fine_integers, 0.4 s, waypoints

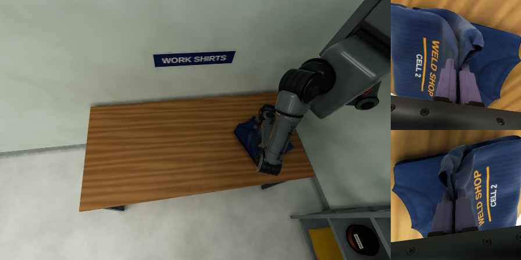R 84 -96 218, -18 0 -98, -98 0 18, 7. L 82 92 218, -17 0 -98, 98 0 -17, 8. Base. Camera -101 795 1271, 34 -29 -89, -53 -85 8
8367,-9622,21771,21255,-21359,-1942,747,8155,9159,21803,-21307,-21303,1852,790,0,0,0

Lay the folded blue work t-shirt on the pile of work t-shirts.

16228,-9607,12350,18933,-19047,-5553,773,16173,9149,12404,-19006,-18957,5528,838,14,0,0
